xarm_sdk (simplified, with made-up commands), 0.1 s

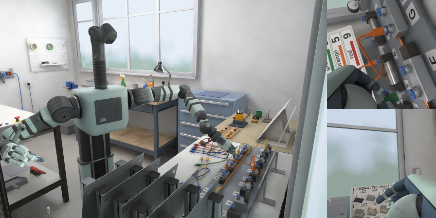R 448 -387 320, 57 72 -41, 81 -37 46, 17, tips 13 19 105, 13 60 105, 5 37 62, -8 34 55. L 532 513 93, 31 69 -65, -91 42 1, 3, tips 15 -28 104, 13 -50 105, 6 -38 53, -8 -36 47. Base. Camera 1168 -483 632, -75 61 -25, 63 78 -1
right.set_servo_cartesian([447.6, -386.6, 320.3, 131.7, -52.1, 106.6])
right.set_gripper_position(177)
right.move_thumb(12.7, 18.8, 104.9)
right.move_index(12.6, 59.5, 105.4)
right.move_middle(5.1, 36.7, 62.1)
right.move_ring(-8.1, 34.0, 55.3)
left.set_servo_cartesian([531.7, 513.3, 92.7, 179.0, 49.4, -115.4])
left.set_gripper_position(33)
left.move_thumb(15.2, -28.4, 104.2)
left.move_index(13.1, -50.1, 105.5)
left.move_middle(5.7, -38.1, 53.3)
left.move_ring(-8.3, -35.8, 47.4)
base.move(0.0, 0.0, 0.0)

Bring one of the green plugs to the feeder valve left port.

right.set_servo_cartesian([447.7, -386.7, 320.2, 131.7, -52.2, 106.6])
right.set_gripper_position(175)
right.move_thumb(12.4, 19.2, 104.5)
right.move_index(12.7, 59.5, 105.1)
right.move_middle(5.1, 36.0, 61.9)
right.move_ring(-8.1, 34.2, 54.5)
left.set_servo_cartesian([529.7, 516.0, 89.5, 177.6, 51.7, -116.4])
left.set_gripper_position(2)
left.move_thumb(15.0, -36.2, 102.2)
left.move_index(14.1, -41.6, 102.4)
left.move_middle(5.6, -37.8, 52.6)
left.move_ring(-8.3, -35.8, 47.5)
base.move(0.0, -0.1, 0.0)
